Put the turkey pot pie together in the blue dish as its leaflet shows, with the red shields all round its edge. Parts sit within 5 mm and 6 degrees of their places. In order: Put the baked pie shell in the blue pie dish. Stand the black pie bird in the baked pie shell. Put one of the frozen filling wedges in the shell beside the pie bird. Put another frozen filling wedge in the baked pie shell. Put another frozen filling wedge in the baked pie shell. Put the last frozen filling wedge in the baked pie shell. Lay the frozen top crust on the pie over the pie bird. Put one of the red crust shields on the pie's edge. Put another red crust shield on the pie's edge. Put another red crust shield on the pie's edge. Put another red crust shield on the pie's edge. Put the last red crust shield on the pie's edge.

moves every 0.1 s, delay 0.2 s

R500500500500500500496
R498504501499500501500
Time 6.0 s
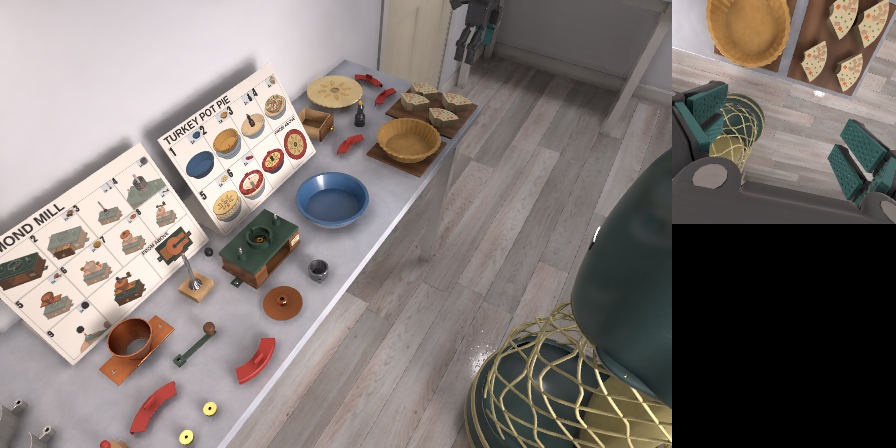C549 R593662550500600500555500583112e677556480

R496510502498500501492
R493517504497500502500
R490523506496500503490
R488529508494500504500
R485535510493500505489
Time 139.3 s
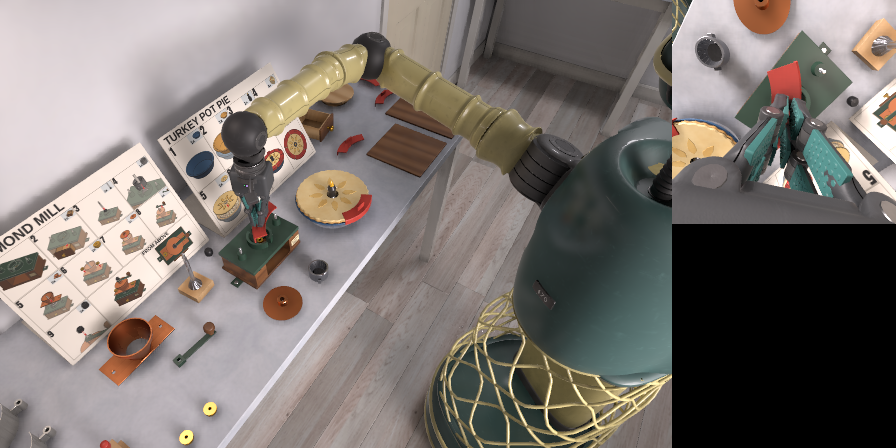C549 R457698437500600500401500516004e527657537

R520499543501494499500
R520500542501494499500
R518501538500495500500
R517503534500496499500
R513506527501497499500
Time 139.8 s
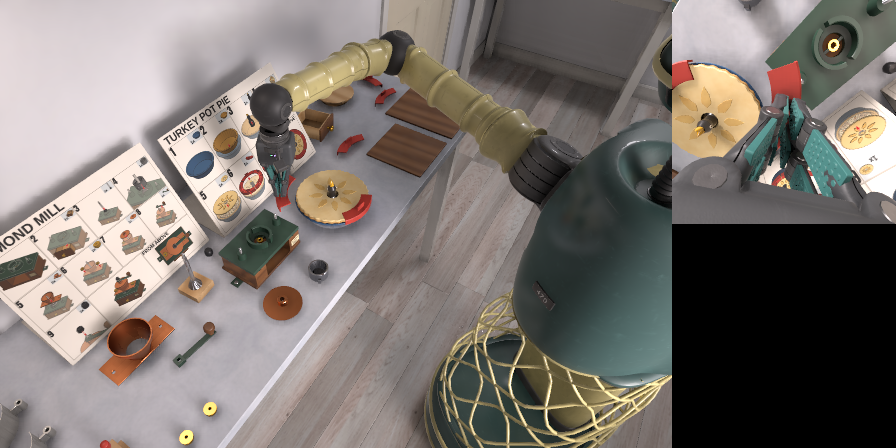C549 R468698461499600500400499505004e545665553

R508509519501497500500
R505513513
R504517511
R502520508
R501521506
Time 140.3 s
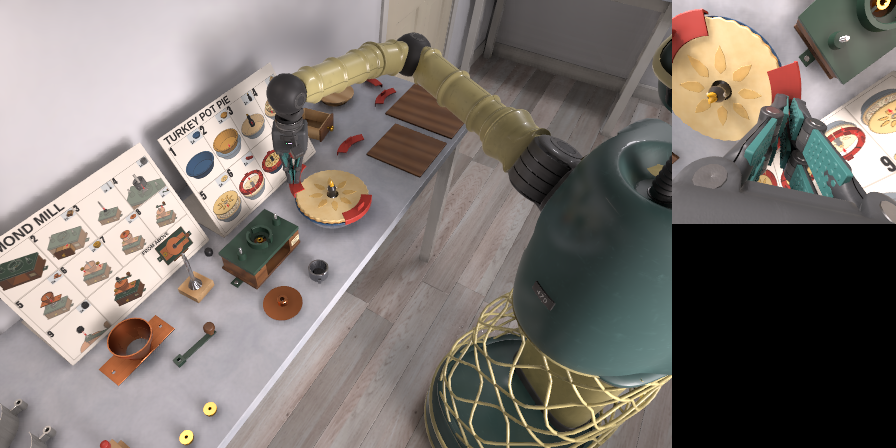C549 R473703473500600501400500500004e554670559

R501517504
R502512503
R501506502
hold
R500499499
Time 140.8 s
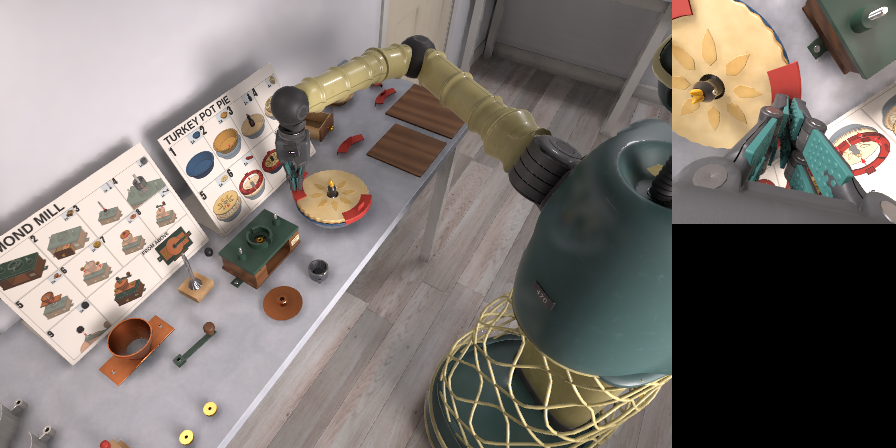C549 R473713476500600501400500500004e557672561

hold
hold
hold
R501504499
R502508499
R502509500
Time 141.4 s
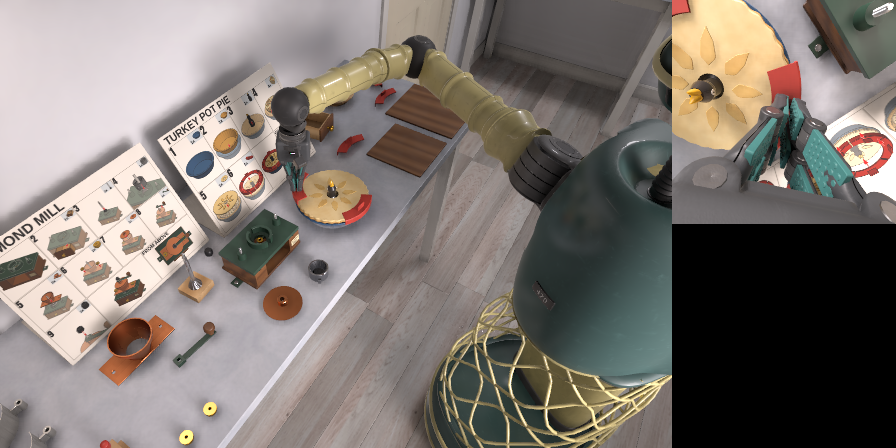C549 R473714476500600501400500500004e557672561

R501509500
R501510499
R501510499
R500508499
R500505499
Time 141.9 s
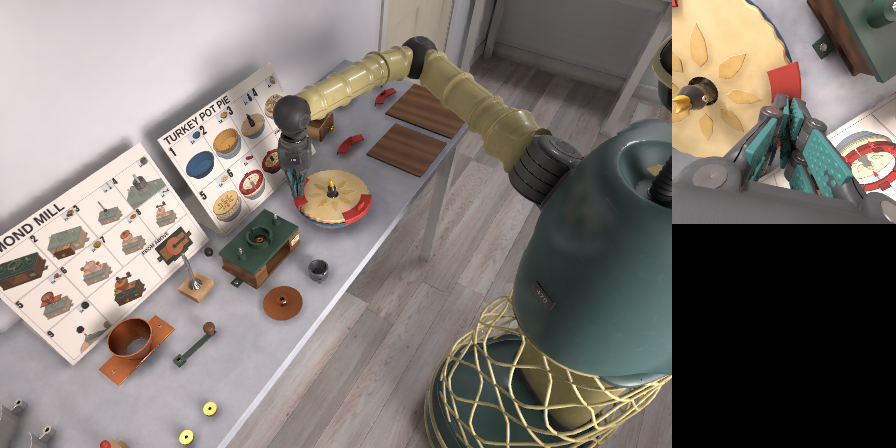C549 R474719476500600501400500500004e558673561

R500502499
hold
hold
R501500500500500500516
hold
hold
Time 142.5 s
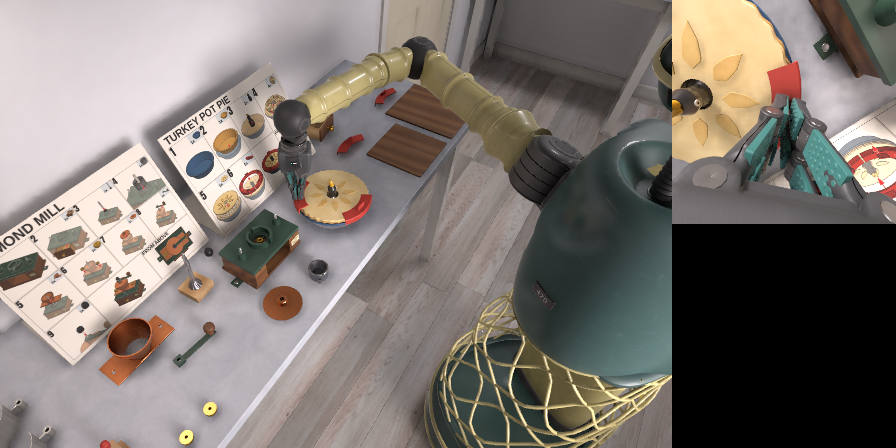C549 R474721476500600500400500500006e558673561

hold
R500497499
R500493499
R500488499500500500504
R500484499
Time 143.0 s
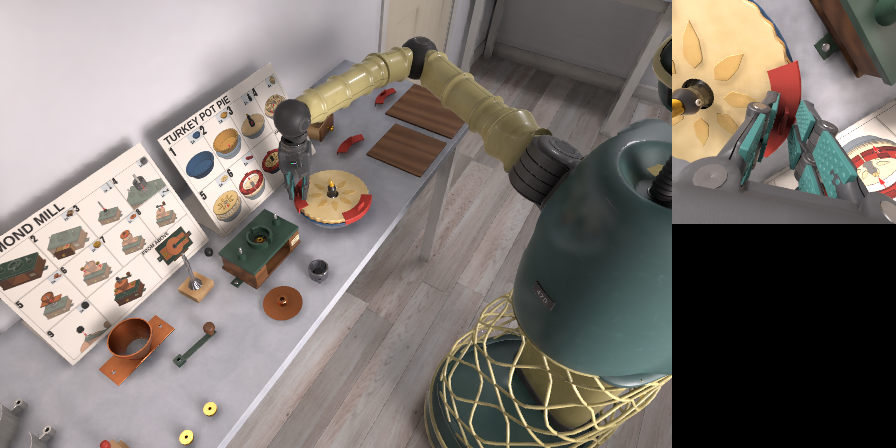C549 R474720476500600500400500500022e558673561

R501482499
R501481499
R500485499
R500492499
R500498500500500500505
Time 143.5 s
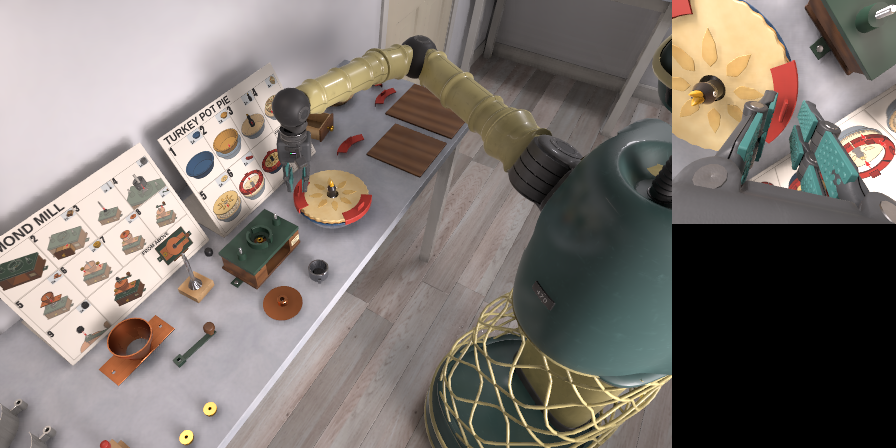C549 R474711476500600500400500500026e557671561

hold
hold
R501500499500500500496
hold
hold
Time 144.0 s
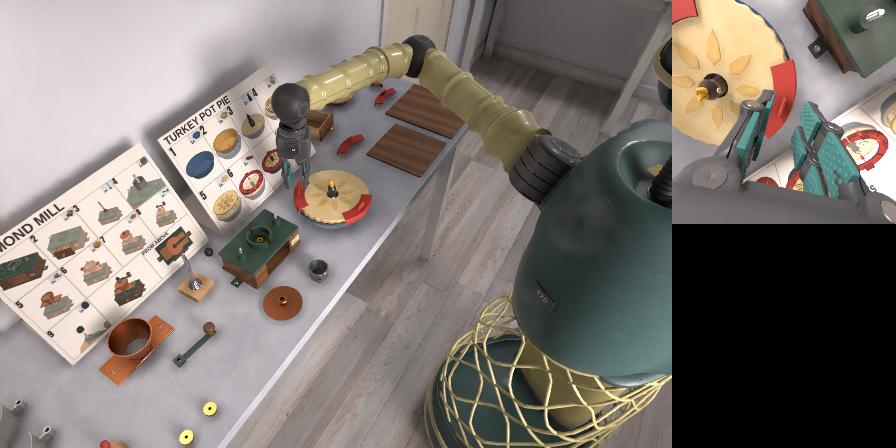C549 R474710476500600500400500500031e557671561

hold
R503499505500502500500
R507498512500504500500
R512498520500506500500
R514499525500508500500
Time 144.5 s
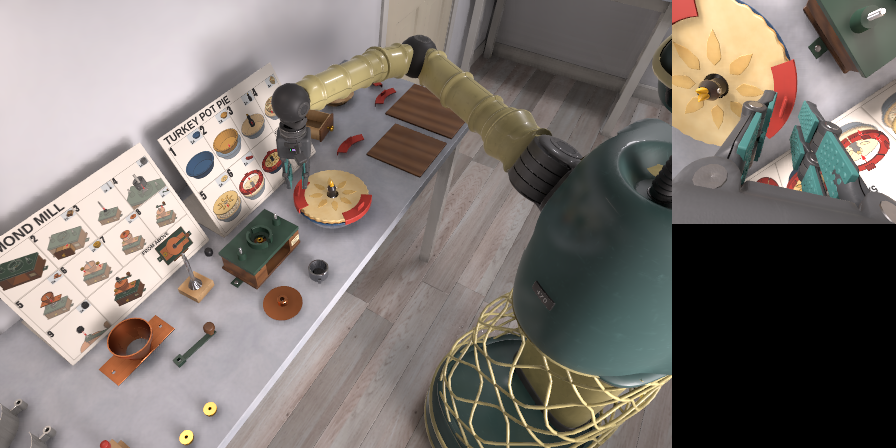C549 R474710478500600500400500502028e560673562

R517499531500510500500
R520499536500511500500
R521499539501512500500
R522499540501512499500e537513511
R522500539500512499500
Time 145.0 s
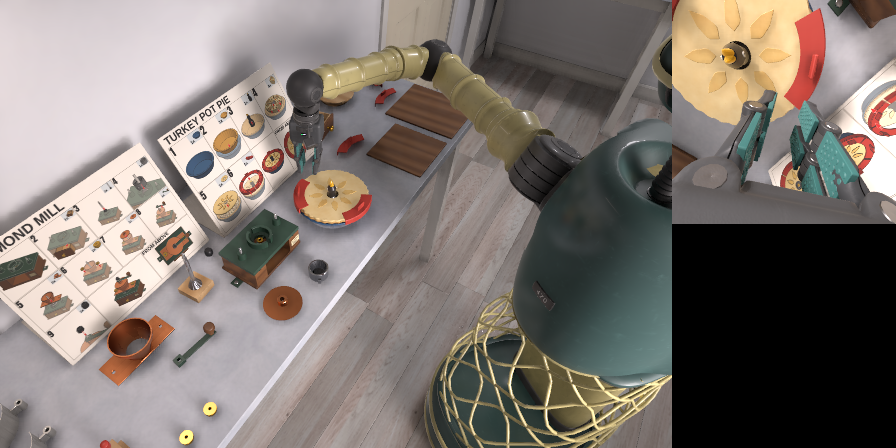C549 R483710495499600500402499520028e577681569

R522502539500512500500
R521504539501513500500
R521504538501512499500
R521506538501511499500
R522507538501511500500e537509503
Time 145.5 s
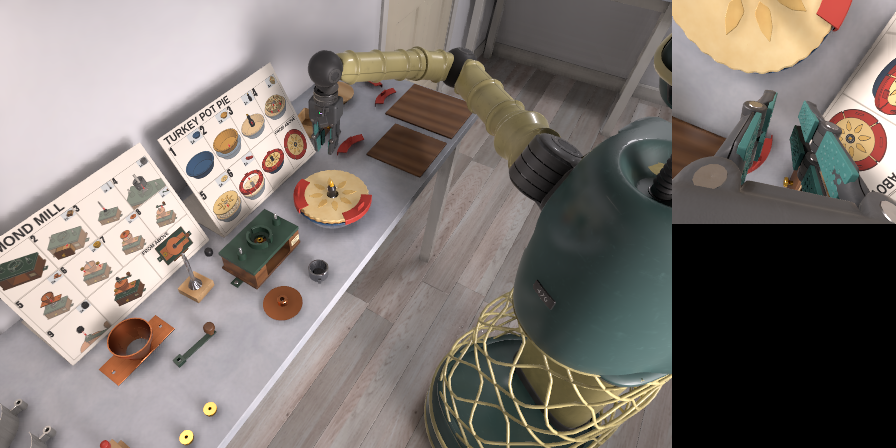C549 R495711517500600500409500542028e597689573

R521508536500511500500e538499504
R520508535500511500500e537489503
R517506529501509500500e533482502
R514504523501507500500e528477501
R511504516501506500500
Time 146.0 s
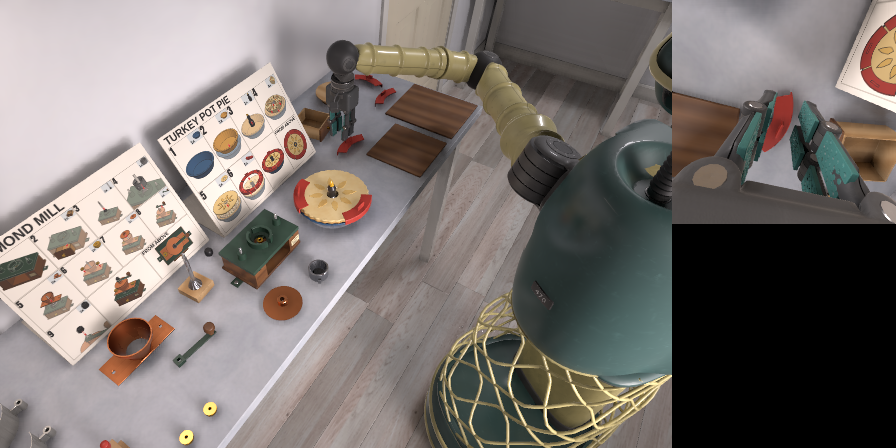C549 R505716538500600499420500560028e617688575

R508501510501504500500
R505500504500502500500
hold
hold
hold
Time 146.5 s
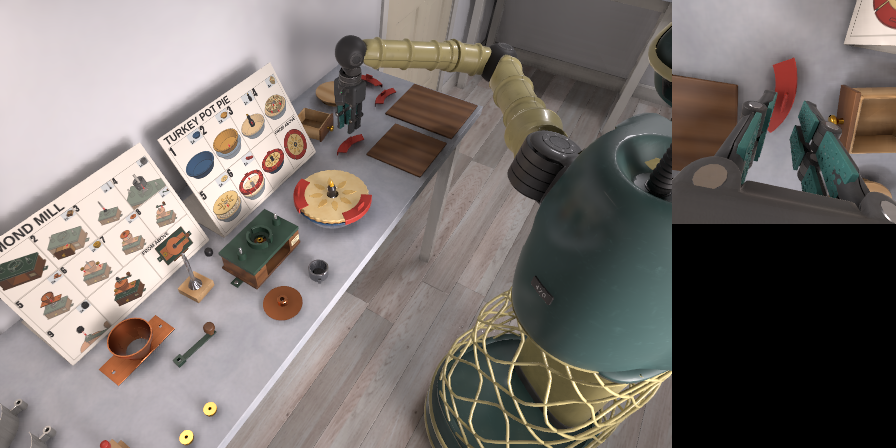C549 R509717546500600500425500566028e624685575

hold
hold
hold
R500501499
R500501499
